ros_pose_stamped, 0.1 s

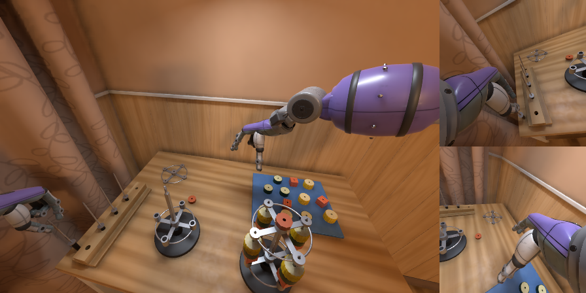R 510 -81 223, -14 22 -97, 85 53 0, 96, tips 15 -12 123, 24 104 125, 6 106 125, -10 40 66. L 334 407 159, 1 -16 -99, -100 -5 0, 6, tips 15 -31 124, 16 -62 125, 6 -44 74, -10 -40 65. Base. Camera 117 0 532, 82 0 -57, 0 -100 0
right_pose: {position: {x: 0.5095, y: -0.0812, z: 0.2231}, orientation: {x: -0.483, y: -0.866, z: -0.063, w: 0.115}}
right_gripper: {position: 0.0960}
right_thumb: {thumb_x: 0.0146, thumb_y: -0.0124, thumb_z: 0.1229}
right_index: {index_x: 0.0236, index_y: 0.1042, index_z: 0.1248}
right_middle: {middle_x: 0.0063, middle_y: 0.1064, middle_z: 0.1253}
right_ring: {ring_x: -0.0099, ring_y: 0.0404, ring_z: 0.0659}
left_pose: {position: {x: 0.3338, y: 0.4073, z: 0.1588}, orientation: {x: 0.724, y: -0.686, z: 0.058, w: 0.053}}
left_gripper: {position: 0.0064}
left_thumb: {thumb_x: 0.0150, thumb_y: -0.0314, thumb_z: 0.1242}
left_index: {index_x: 0.0156, index_y: -0.0616, index_z: 0.1253}
left_middle: {middle_x: 0.0061, middle_y: -0.0440, middle_z: 0.0739}
left_ring: {ring_x: -0.0099, ring_y: -0.0400, ring_z: 0.0653}
base: {forward: 0.0000, left: 0.0000, turn_left: 0.000}

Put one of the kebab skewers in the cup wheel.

right_thumb: {thumb_x: 0.0147, thumb_y: -0.0125, thumb_z: 0.1231}
right_index: {index_x: 0.0229, index_y: 0.1060, index_z: 0.1243}
right_middle: {middle_x: 0.0063, middle_y: 0.1066, middle_z: 0.1253}
right_ring: {ring_x: -0.0099, ring_y: 0.0404, ring_z: 0.0657}
left_pose: {position: {x: 0.3352, y: 0.4065, z: 0.1796}, orientation: {x: 0.724, y: -0.686, z: 0.057, w: 0.053}}
left_gripper: {position: 0.0074}
left_thumb: {thumb_x: 0.0153, thumb_y: -0.0312, thumb_z: 0.1242}
left_index: {index_x: 0.0153, index_y: -0.0626, index_z: 0.1253}
left_middle: {middle_x: 0.0061, middle_y: -0.0439, middle_z: 0.0741}
left_ring: {ring_x: -0.0099, ring_y: -0.0400, ring_z: 0.0656}
